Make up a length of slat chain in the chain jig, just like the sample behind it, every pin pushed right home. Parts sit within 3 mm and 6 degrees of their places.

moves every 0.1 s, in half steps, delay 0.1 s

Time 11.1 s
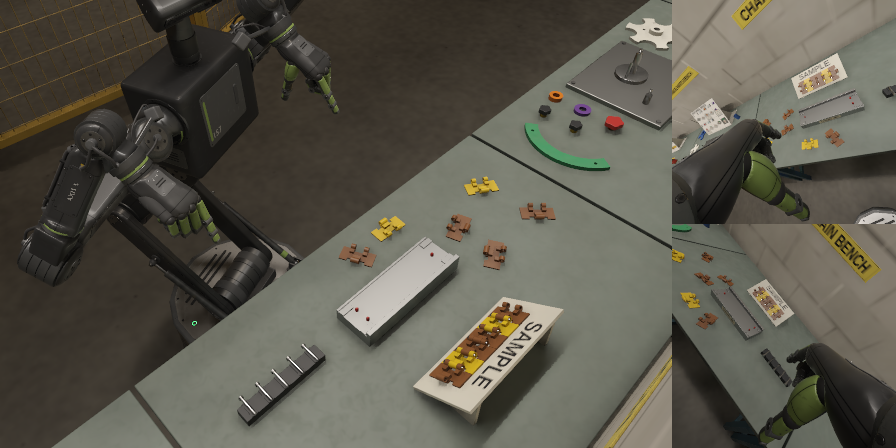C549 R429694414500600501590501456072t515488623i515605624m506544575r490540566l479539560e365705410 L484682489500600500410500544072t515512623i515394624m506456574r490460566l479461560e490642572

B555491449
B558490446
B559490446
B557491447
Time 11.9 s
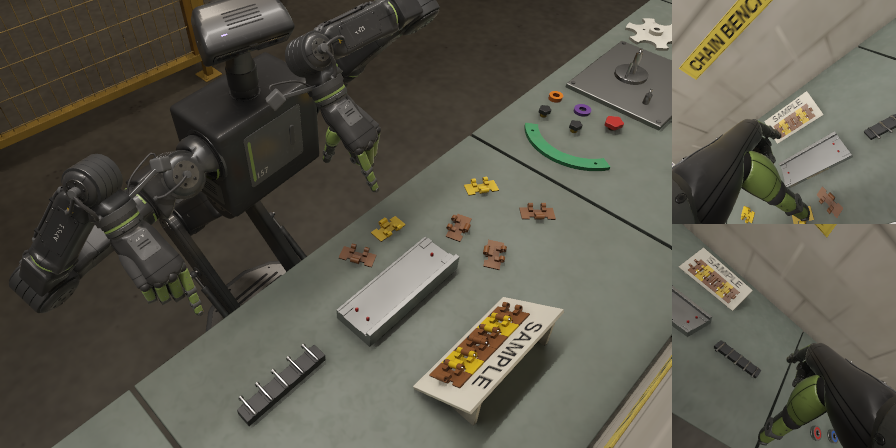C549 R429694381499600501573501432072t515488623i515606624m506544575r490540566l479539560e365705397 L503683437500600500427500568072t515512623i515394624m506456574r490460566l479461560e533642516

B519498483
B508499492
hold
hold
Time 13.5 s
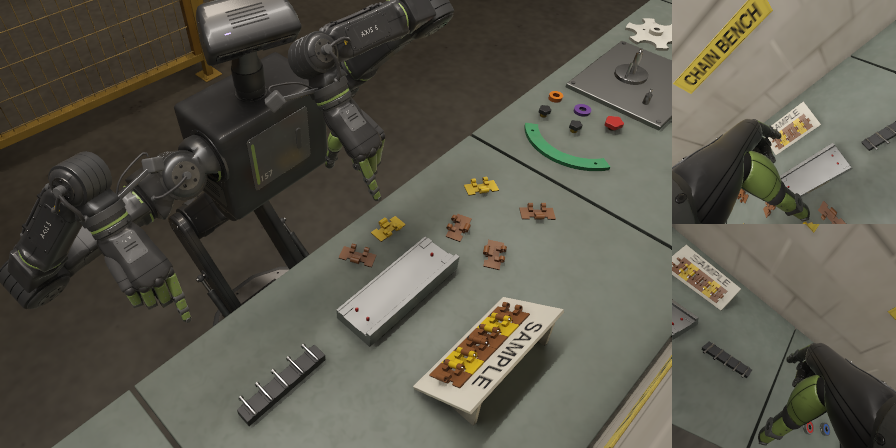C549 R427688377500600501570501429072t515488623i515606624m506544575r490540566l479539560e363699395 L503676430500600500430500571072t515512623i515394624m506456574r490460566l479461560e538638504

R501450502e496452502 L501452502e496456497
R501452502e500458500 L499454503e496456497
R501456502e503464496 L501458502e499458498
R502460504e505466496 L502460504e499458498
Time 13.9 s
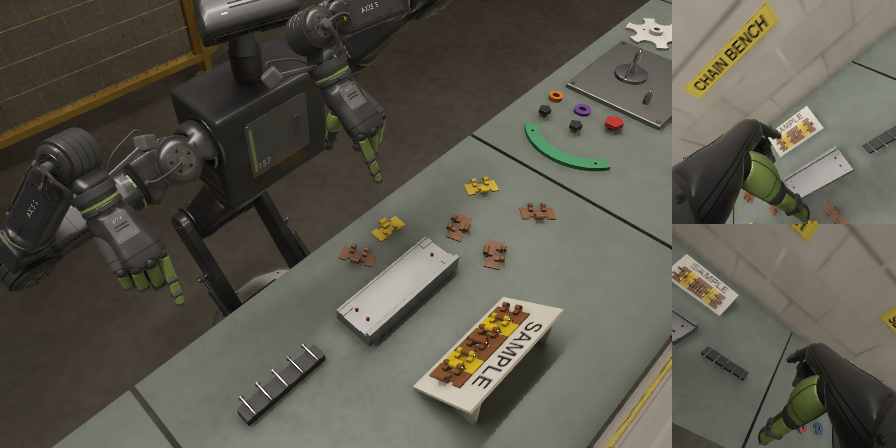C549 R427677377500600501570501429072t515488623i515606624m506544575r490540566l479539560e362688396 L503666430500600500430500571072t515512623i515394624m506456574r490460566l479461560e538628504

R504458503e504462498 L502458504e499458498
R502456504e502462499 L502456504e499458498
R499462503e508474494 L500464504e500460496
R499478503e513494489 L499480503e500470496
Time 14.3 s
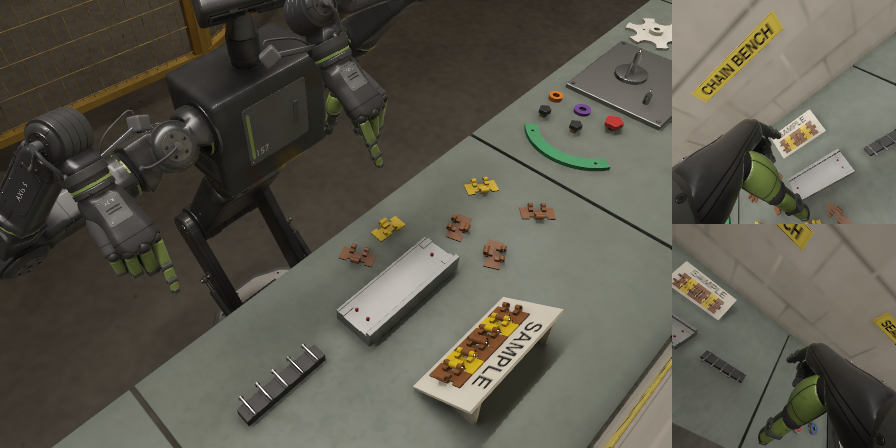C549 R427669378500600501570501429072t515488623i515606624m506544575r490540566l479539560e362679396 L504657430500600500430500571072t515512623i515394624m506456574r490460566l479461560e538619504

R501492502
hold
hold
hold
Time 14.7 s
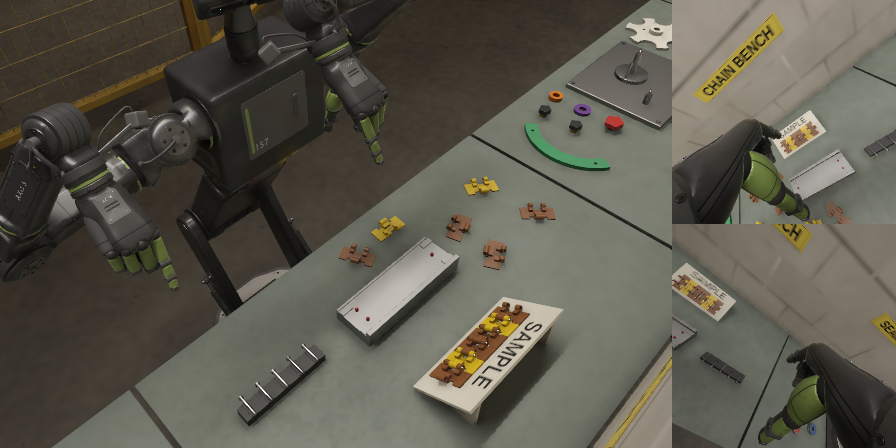C549 R427668377500600501570501429072t515488623i515606624m506544575r490540566l479539560e364678395 L504656429500600500430500571072t515512623i515394624m506456574r490460566l479461560e539615503

hold
L512504510500498500500
L523514515500496500500t500499500i500501500
L542530526500492500500t500493502i500507502r500499499l500500499
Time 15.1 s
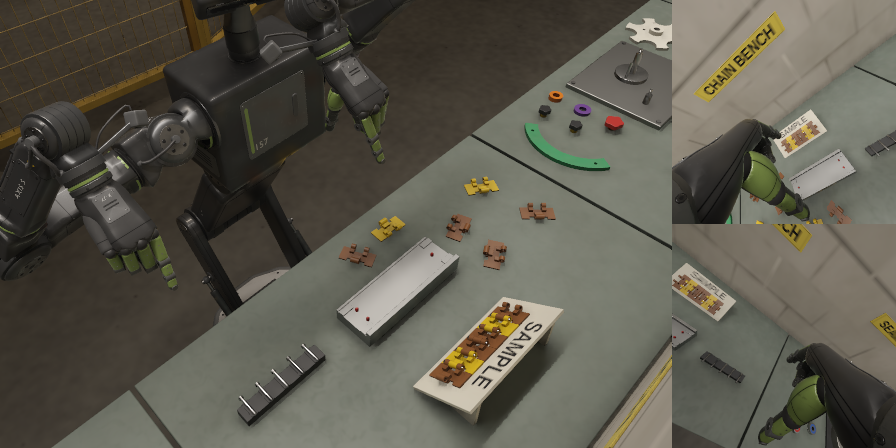C549 R427668377500600501570501429072t515488623i515606624m506544575r490540566l479539560e364678395 L505657431500600500429500571072t515512623i515395624m506456574r490460566l479461560e539616504

L560544536500488500500t500497501i500503501r500499500
L577556545500486500500
L590566552500484500500t500499500i500501500
L593570555500482500500e552540561
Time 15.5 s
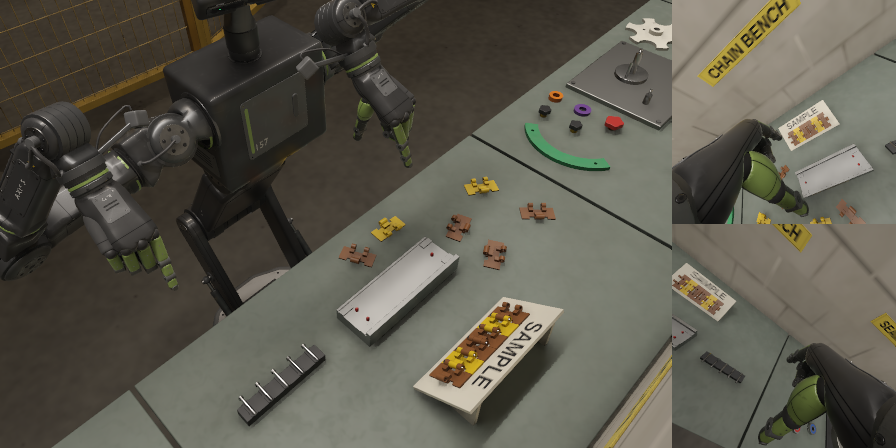C549 R427668377500600501570501429072t515488623i515606624m506544575r490540566l479539560e364678395 L519667438500600500423500564067t515509624i515398625m506456574r490459566l479461559e548621511

L591570556500482500500t500496500i500503500e547542564
L591570554500482500500t500493502i500508502r500500499e544548563
L593572555499482498500t500496500i500503500r500501500l500500501e542554564
L593572555499482498500t500491501i500509501m500500499r500500499l500500499e536558565
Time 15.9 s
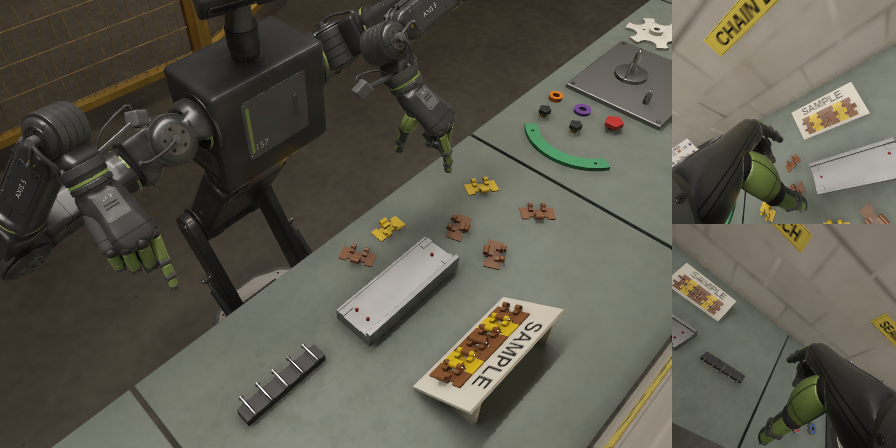C549 R427668377500600501570501429072t515488623i515606624m506544575r490540566l479539560e364678395 L539684449499600500415500553058t515503625i516405626m506456574r490459566l479461559e560631525

L593570555500482500500t500500499i500500499m500500501r500500501l500500501e530558566
L593570555502482499500i499500500m500500501r499500500e524558568
L593570555499482498500t500492500i500509500m500500499r500500498l500500499e517560567
R500498504 L593572555499482498500t500498499i500501499m500501500r500501500l501500500e511560564
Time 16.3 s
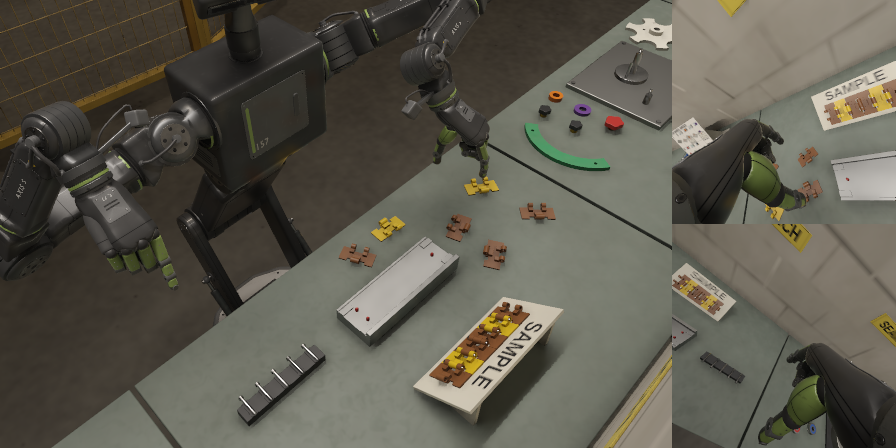C549 R427668377500600501570501429072t515488623i515606624m506544575r490540566l479539560e364678395 L560700460499600500409500541054t515501625i515407626m506456574r490460566l478461560e567644540

L593572555500482500500t500492500i500507500m500500499r500500499l501500499e505556560
L593572555500482500500t500501499i500497499m500500501r500500501l500500501
L593570555499482498500i500499500
L593570555501482497500t500496500i500504500m500500499l500499500
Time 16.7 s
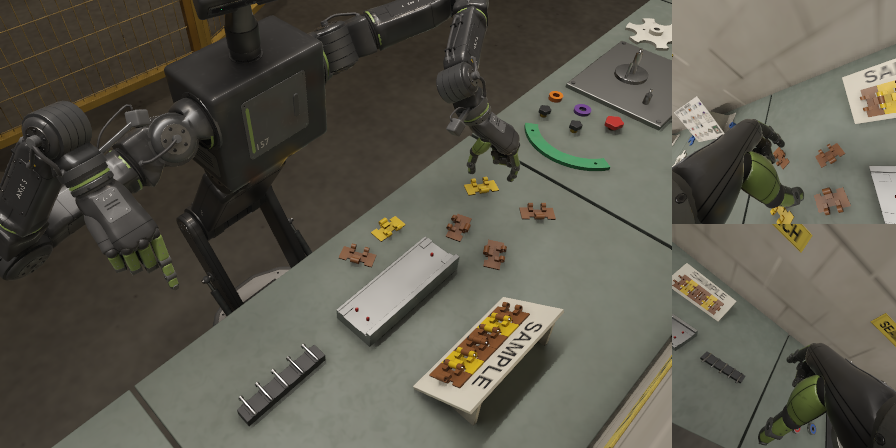C549 R427667377500600501570501429072t515488623i515606624m506544575r490540566l479539560e364678395 L580716471499600500404499529045t515495624i515412626m506457574r490460565l479461559e568656553

L592570553501482497500t500499500i500501500m500499500l501500500
L592570553499482498500t500491500i500508500m500500499r500500499l500500499e494526525
L592572553499482498500t500498500i500501500m500500501r500500501l500501500
L592572551499482498500t500489499i500511499m500500499r500500499l500500499
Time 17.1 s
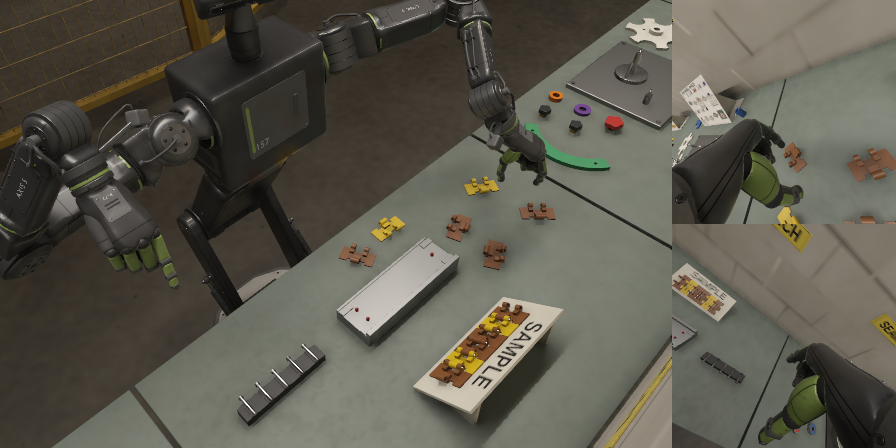C549 R427667378500600501570501429072t515488623i515606624m506544575r490540566l479539560e364678395 L600732483500600500401500516039t515490624i515417626m506456574r490460566l479461559e567665561

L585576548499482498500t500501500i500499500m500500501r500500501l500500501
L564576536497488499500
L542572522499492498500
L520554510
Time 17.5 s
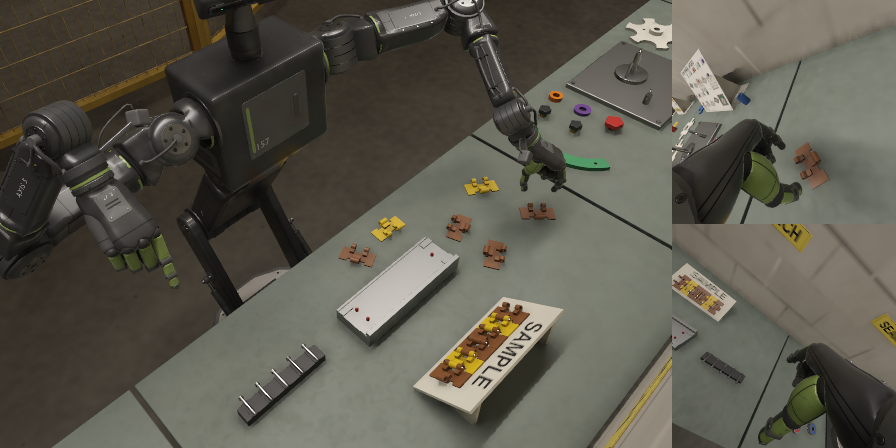C549 R427667378500600501570501429072t515488623i515606624m506544575r490540566l479539560e364678395 L617749492499600500400499505037t515489624i515417626m506456574r490460566l478461560e568670561

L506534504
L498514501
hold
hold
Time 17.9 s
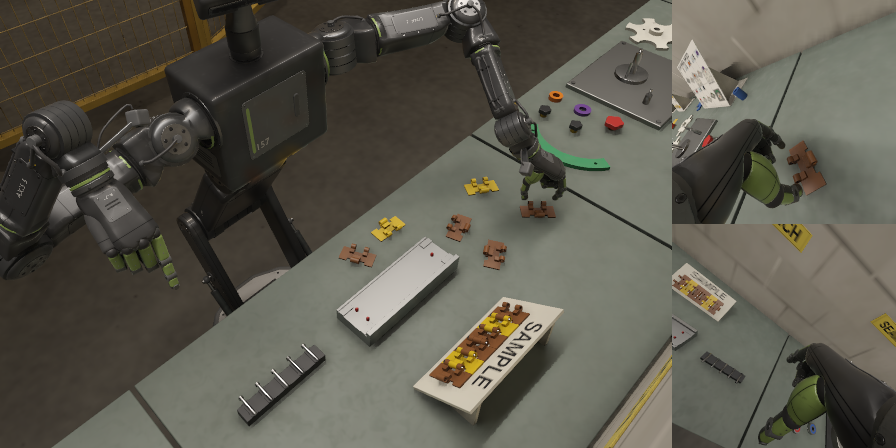C549 R427667378499600501570501429072t515488623i515606624m506544575r490540566l479539560e364678395 L618756493500600500400500504039t515490624i515417626m506456575r490460567l478461560e569673558

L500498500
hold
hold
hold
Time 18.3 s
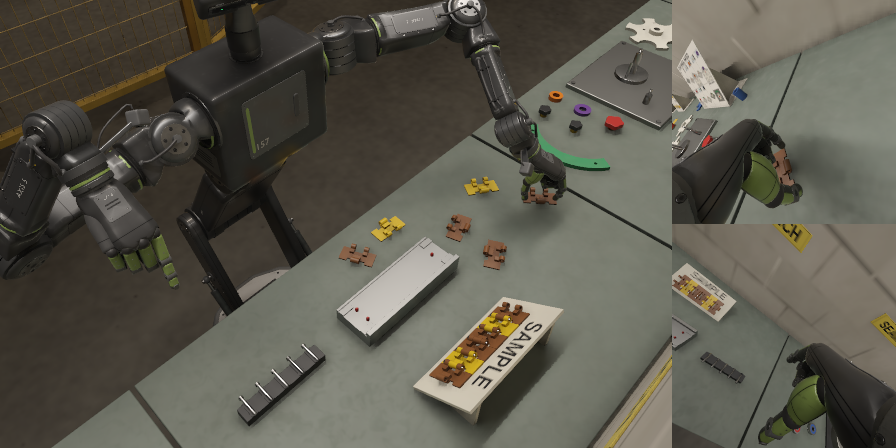C549 R427667378499600501570501429072t515488623i515606624m506544575r490540566l479539560e364678395 L619756492500600500400500504039t515490624i515417626m506456575r490460567l478461560e569673558

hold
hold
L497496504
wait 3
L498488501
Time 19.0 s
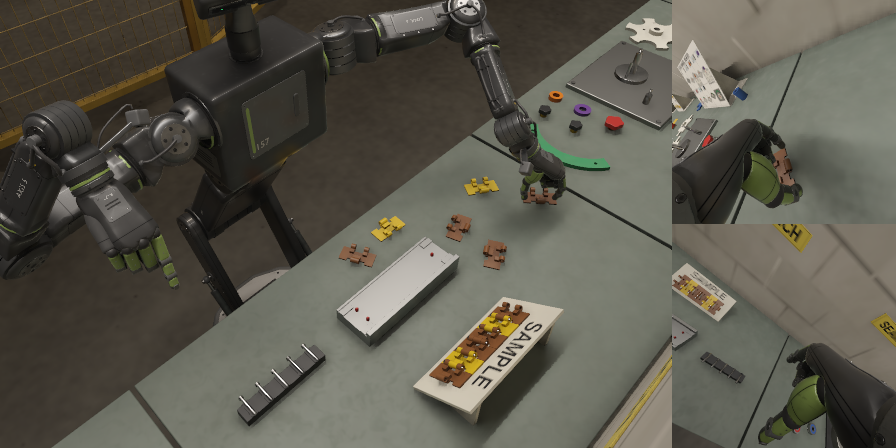C549 R427667378500600501570501429072t515488623i515606624m506544575r490540566l479539560e364678395 L618756493500600500400500504039t515490624i515417626m506456575r490460567l478461560e569673558

L499478503
L502462513
L506452526500502500500
L514466551498506501500
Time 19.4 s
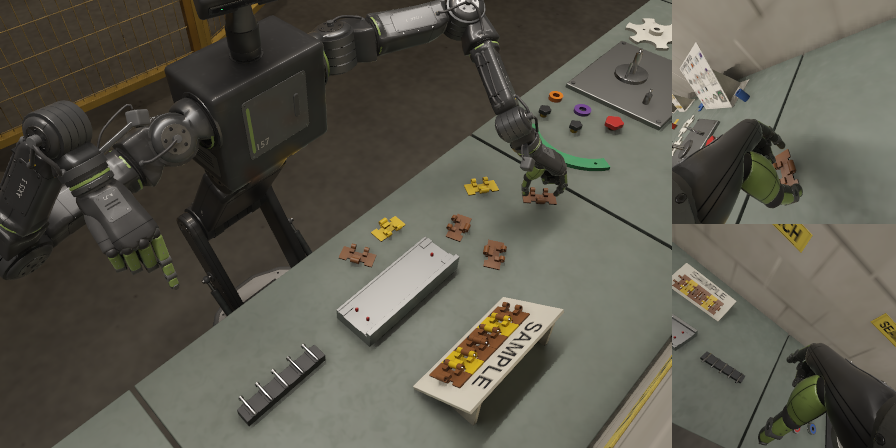C549 R427667377499600501570501429072t515488623i515606624m506544575r490540566l479539560e364678395 L619751494500600500400500504039t515490624i515417626m506456575r490460567l478461560e568672560

L521492570498510501500
L518522560500508500500
L510542535
L505540515500502500500
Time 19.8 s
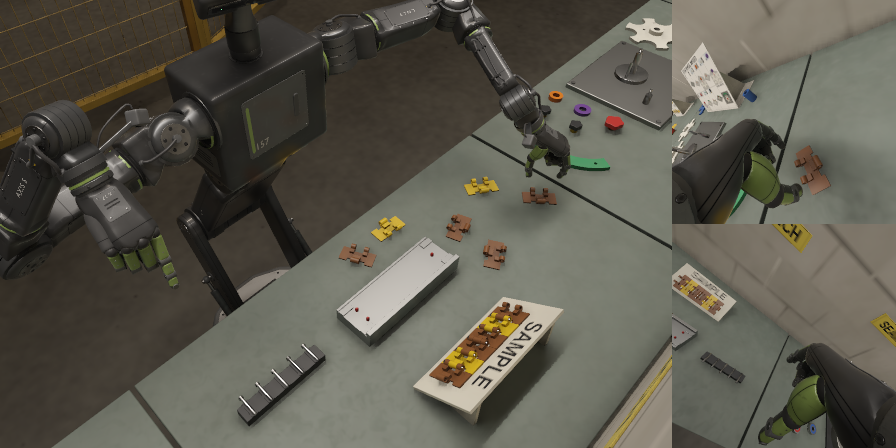C549 R427667378500600501570501429072t515488623i515606624m506544575r490540566l479539560e364678395 L622749505500600499400500509039t515490624i515417626m506456575r490460567l478461560e563673571

L502524504
L498510501
hold
hold
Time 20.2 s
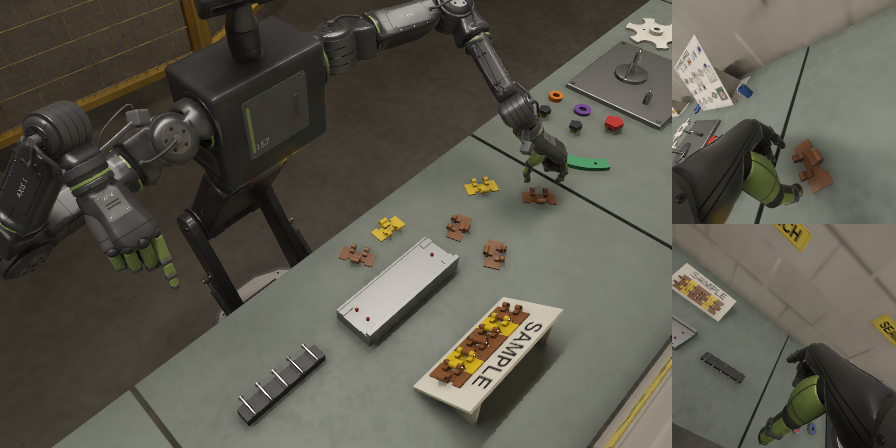C549 R427667378499600501570501429072t515488623i515606624m506544575r490540566l479539560e364678395 L623756507500600500401500510039t515490624i515417626m506456575r490460567l478461560e563675570

hold
hold
L499506498
L498514496
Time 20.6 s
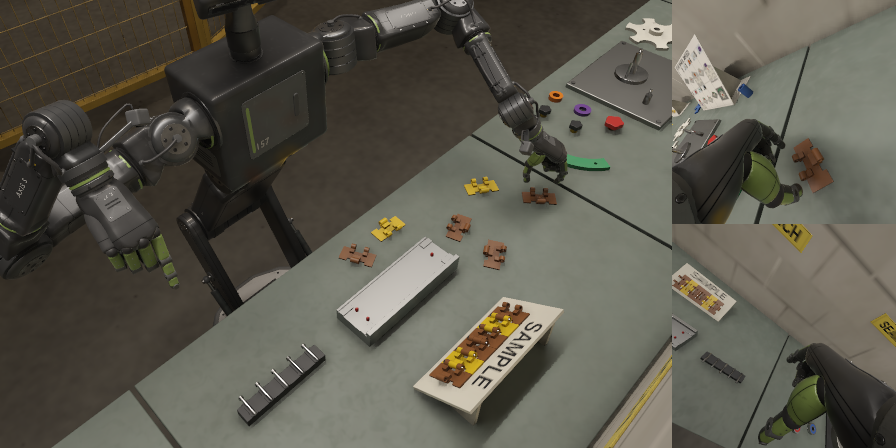C549 R427667378499600501570501429072t515488623i515606624m506544575r490540566l479539560e364678395 L623756507500600499401500510039t515490624i515417626m506456575r490460567l478461560e563675570

L498524496502500499500
L498530496
L499528498
L500518500t500494500i500505500
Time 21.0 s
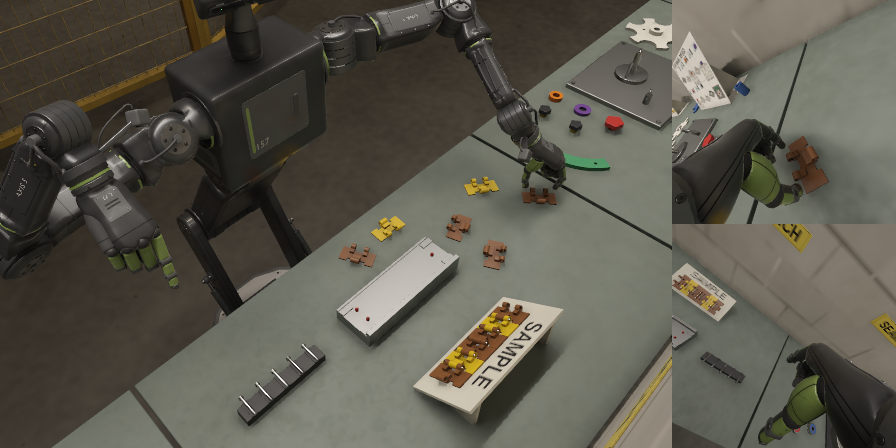C549 R427667378499600501570501429072t515488623i515606624m506544575r490540566l479539560e364678395 L623761506500600500401500510039t515490624i515417626m506456575r490460567l478461560e565676567

L499508503t500488500i500511500
Lt500488500i500499500
Lt500489500
L499504503t500500499i500501500
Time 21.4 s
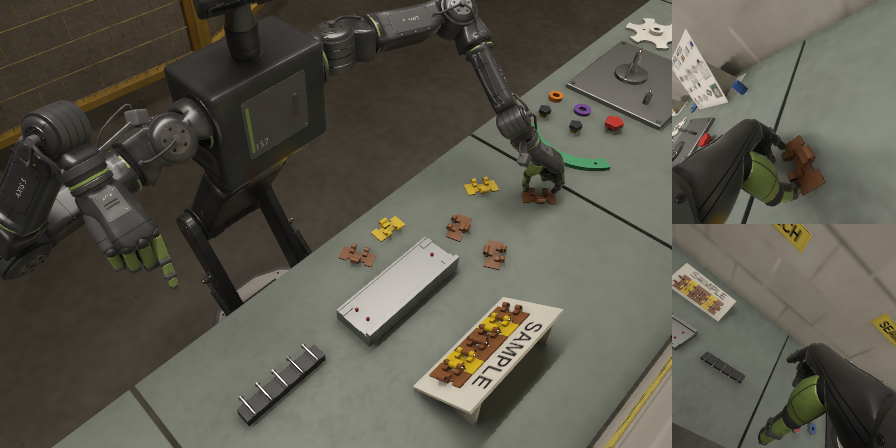C549 R427667378500600501570501429072t515488623i515606624m506544575r490540566l479539560e364678395 L623763506500600500401500510034t515485625i515417626m506456575r490460567l478461560e565676566

L501492502t501496499i501508499m500500498r500500498l501500499
L501476502m500500497r500500497l501500497
L496442500t500494499i500508499m500500497r500500497
L483420493500502500500t500492499i500508499m500500497r500500497l500500497
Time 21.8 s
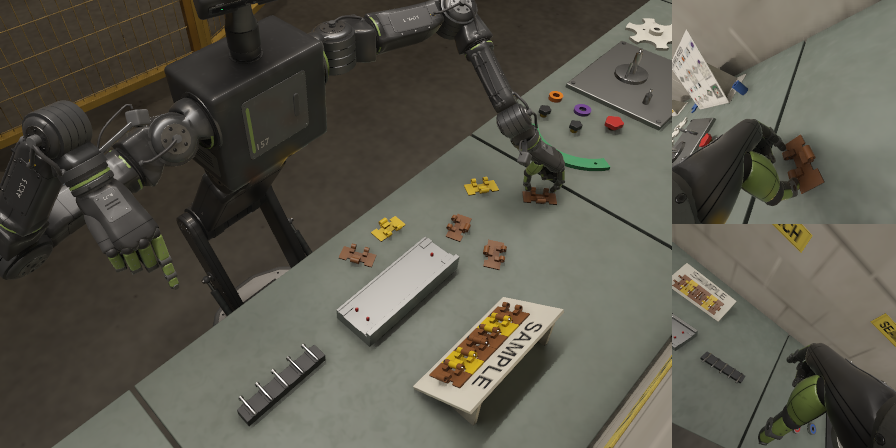C549 R427667378499600501570501429072t515488623i515606624m506544575r490540566l479539560e364678395 L623761506500600500401500510027t515481624i516423625m506456573r490460565l479461559e565676567

L453426467500512500500t499498501i499503501m500500503r500500502l500500502
L424446444500520500500t500499501i500503501m500500503
L405472428500524500500t500502501i500500501
L395490422500526500500t501494499i501507499m500500499r500499500l500499500e511490477
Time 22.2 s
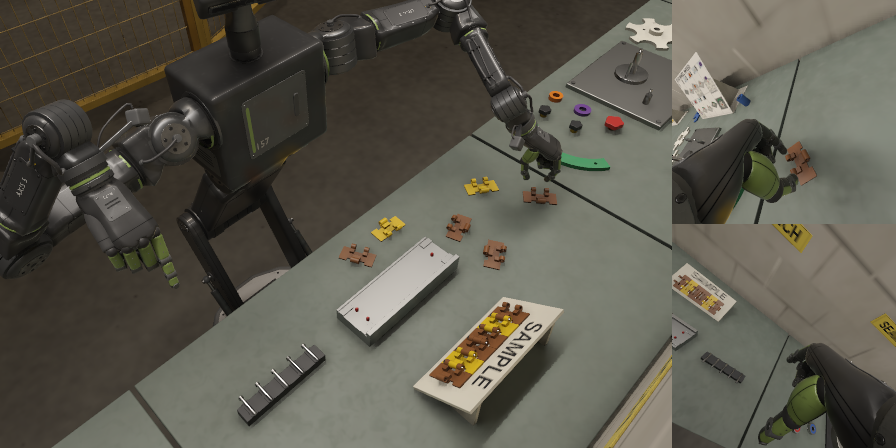C549 R427667378500600501570501429072t515488623i515606624m506544575r490540566l479539560e364678395 L614747499500600500402500518020t515477624i515428626m506457573r490460565l479461559e563674572

L393500421501528502500t500498499i500504499m500500501r500499500l500500501e519488466
L395498422501528502500t500493499i500508499m500500499r500500499l500500499e523492456
L396500424500526500500t499502501i499498501m500500501r500500501l500500501e526494443
L395498422498526501500i499497501e526496430
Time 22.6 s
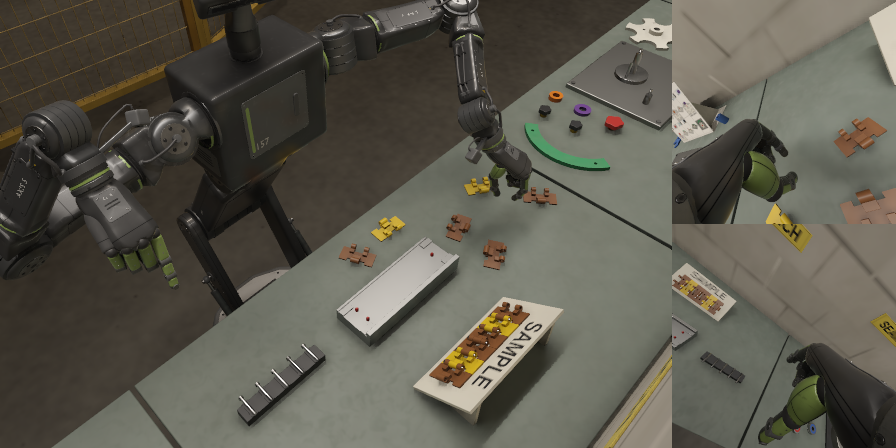C549 R427667378499600501570501429072t515488623i515606624m506544575r490540566l479539560e364678395 L591746483500600501407500537013t515473623i516434625m506457574r490459565l479461559e566672565

L394500423499528503500t500504501e526494425
L394500425501528502500e523496411
L395498422500526500500e521498401
L397500425498526501500e513500398
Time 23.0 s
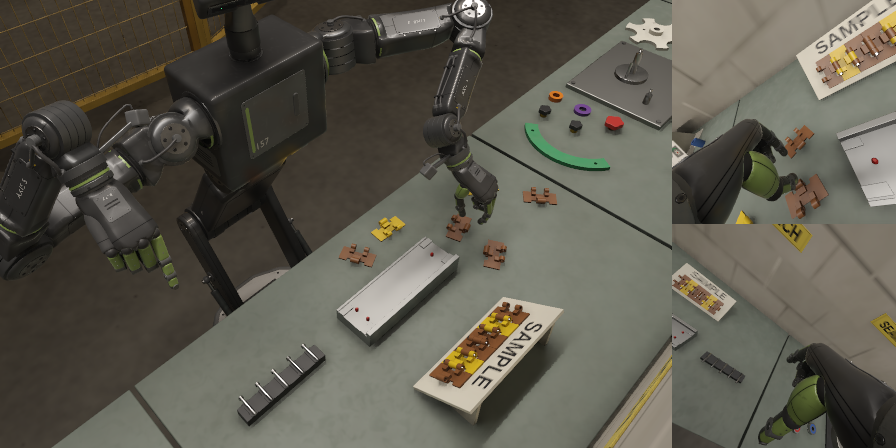C549 R427667378499600501570501429072t515488623i515606624m506544575r490540566l479539560e364678395 L568745466500600500417500555017t515475625i515431626m506456574r490459566l478461560e572671548

L408504434498524501500e506500402
L425508447500520500500
L452516465500512500500
L478520486498506501500
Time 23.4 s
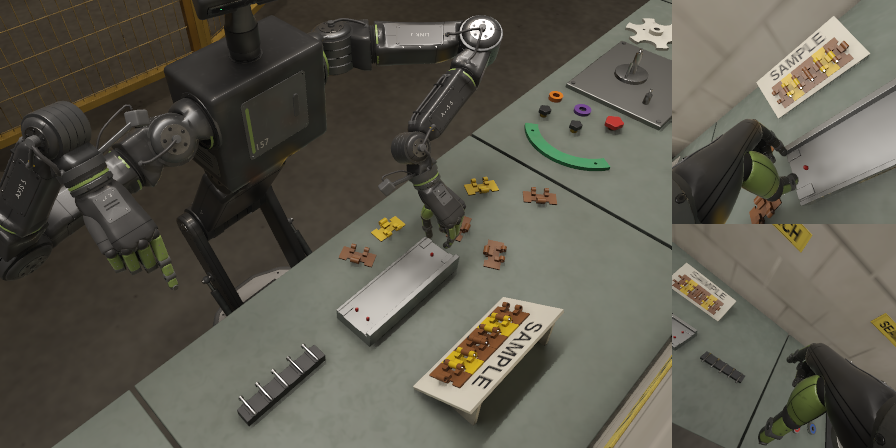C549 R427667377500600501570501429072t515488623i515606624m506544575r490540566l479539560e364678395 L549747451501600500428500569017t515476625i515431626m506456574r490459566l478461560e573672526

L492512497
hold
hold
hold
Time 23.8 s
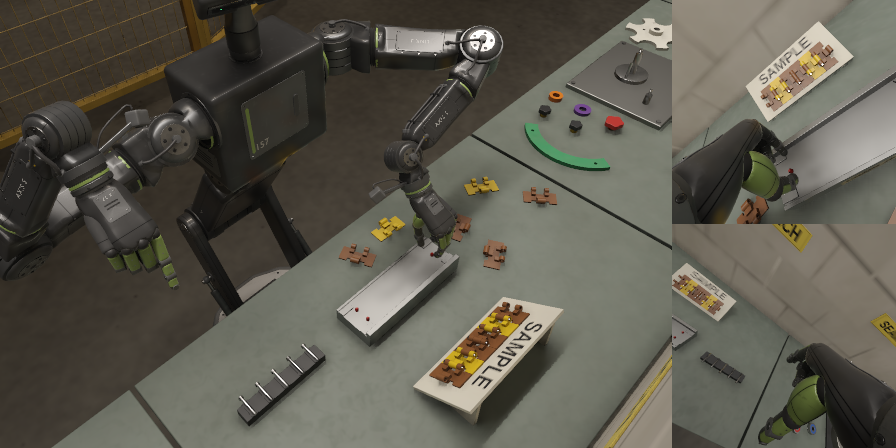C549 R427667378500600501570501429072t515488623i515606624m506544575r490540566l479539560e364678395 L546750449500600500429500571017t515476625i515431626m506456574r490459566l478461560e573674523

hold
hold
hold
L503500505
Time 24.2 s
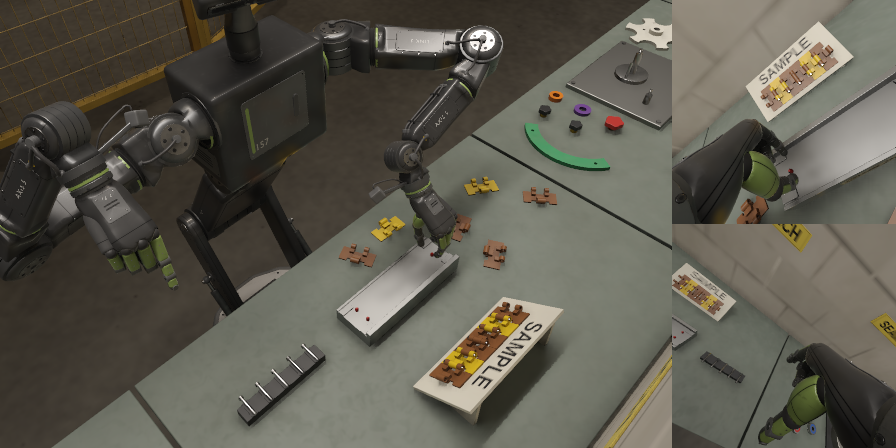C549 R427668377500600501570501429072t515488623i515606624m506544575r490540566l479539560e364678395 L546750448500600500429500571017t515476625i515431626m506456574r490459566l478461560e573674523

hold
hold
hold
L504488503500504500500
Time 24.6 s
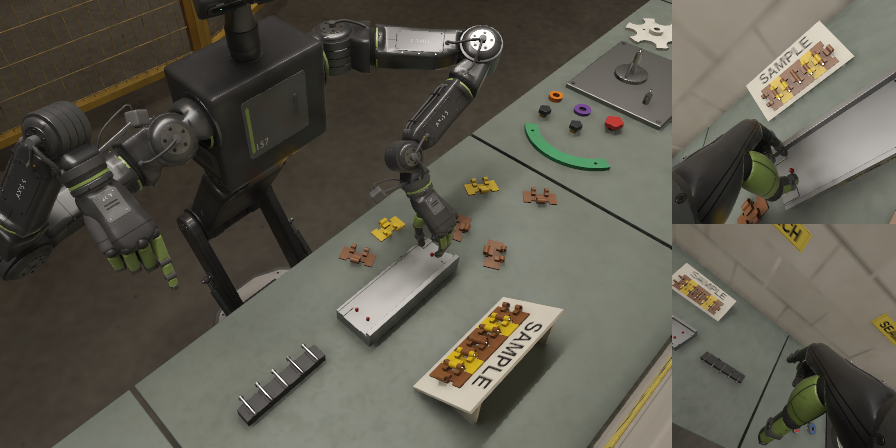C549 R427667377500600501570501429072t515488623i515606624m506544575r490540566l479539560e364678395 L546750449500600500429500571017t515476625i515431626m506456574r490459566l478461560e573674523

L513480505500510500500t500503500i500497500
L535478508500524500500
L556484510500538500500t500504500i500496500
L575490513501552502500t500504500i500496500
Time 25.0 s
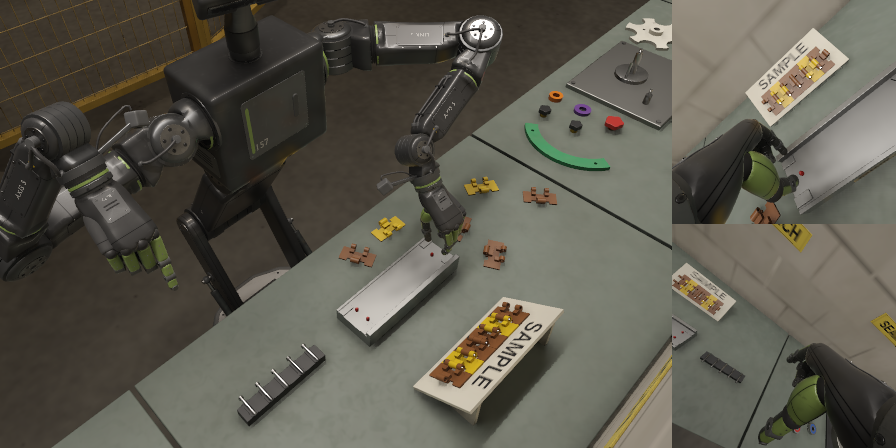C549 R427668377500600501570501429072t515488623i515606624m506544575r490540566l479539560e364678395 L551747449500600500439500579021t515478625i515428626m506456574r490459566l478461560e573672529

L583496515501560502500e492466566
L572496512498552501500t500505500i500495500e492460537
L554496507497538499500e494464514
L544498508499532498500
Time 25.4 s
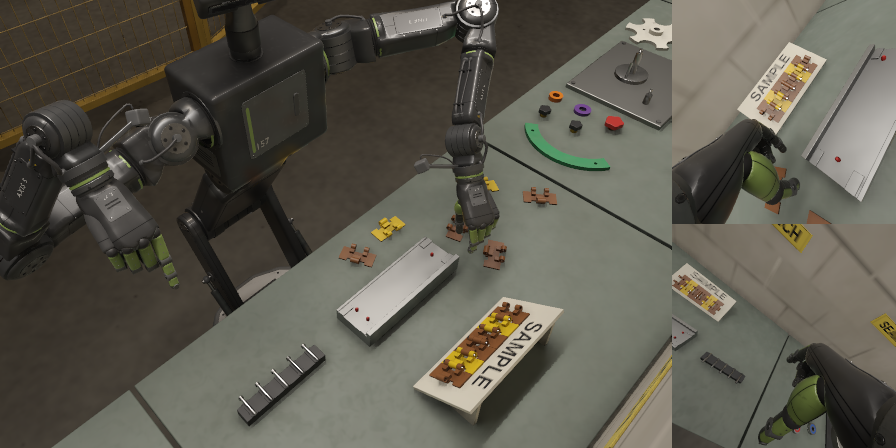C549 R427667378499600501570501429072t515488623i515606624m506544575r490540566l479539560e364678395 L567746451499600500473499596028t515483625i515423626m506456574r490459566l478461560e572665542

L542496509499532498500
L546496507500532500500t500504500i500496500e500502504
L546500507500532500500e504534509
L545502509500532500500e505554515
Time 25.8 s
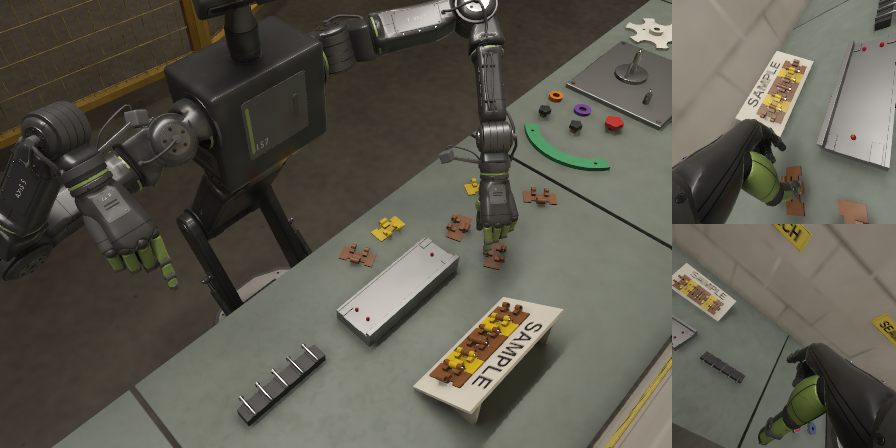C549 R427667377500600501570501429072t515488623i515606624m506544575r490540566l479539560e364678395 L576746452500600500496500600033t515486625i515420626m506456574r490459566l478461560e571661542

L545502509500534500500e504554505
L545510509500534500500t500502500i500498500e505552496
L541530507497534499500e504550480
L534544506497528499500
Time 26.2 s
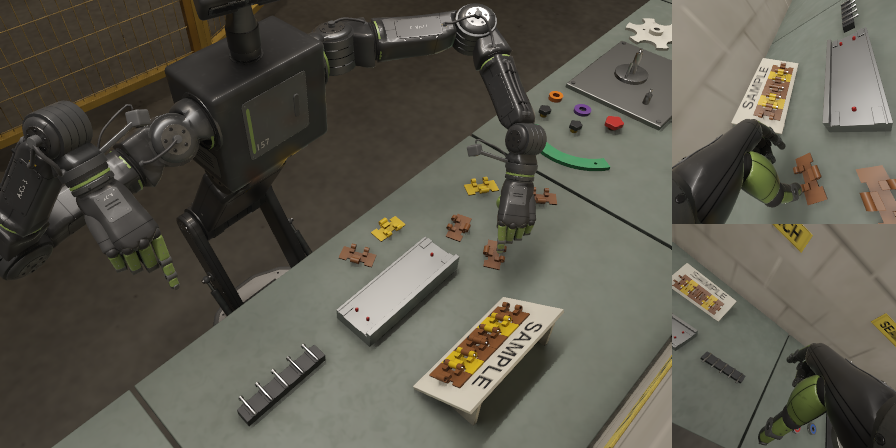C549 R427667378500600501570501429072t515488623i515606624m506544575r490540566l479539560e364678395 L586748454500600501521500598037t515489625i515417626m506456574r490459566l478461560e572673544

L520542504500516500500
L506524504
L499510503
L499500503499500498500
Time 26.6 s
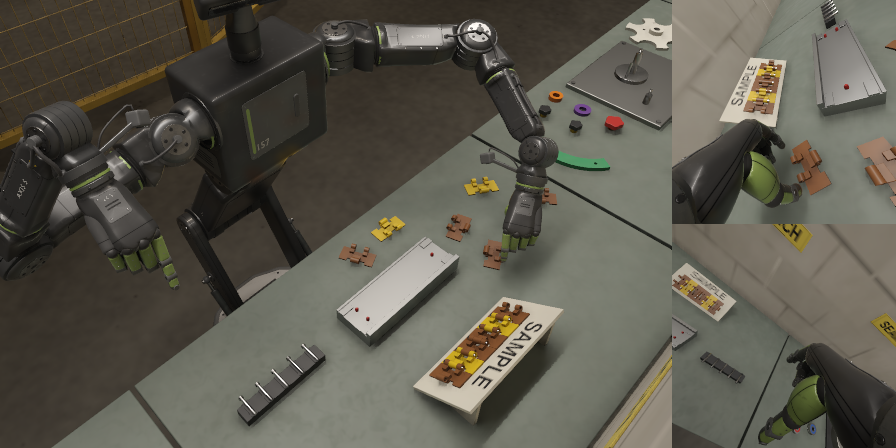C549 R427667377499600501570501429072t515488623i515606624m506544575r490540566l479539560e364678395 L590756454499600500531500595038t515489625i515417626m506456574r490459566l478461560e573679540

hold
hold
hold
hold
L498498501
